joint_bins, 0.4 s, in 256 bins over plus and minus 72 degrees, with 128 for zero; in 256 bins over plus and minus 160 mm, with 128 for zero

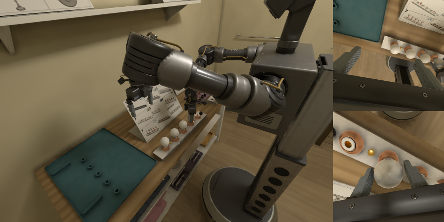R joints 89 -7 -108 94 -72 -2 155, 426 40 76, 0 0 -100, -59 81 0, 62. L joints 127 42 -120 99 -83 26 141, 521 360 323, 0 0 -100, 0 -100 0, 110. Torso joints 762. Base. Camera 65 755 722, 50 -63 -59, -81 -58 -7

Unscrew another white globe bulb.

128 128 128 128 128 128 128 125 128 128 128 128 128 128 128 255 128 128 128 128
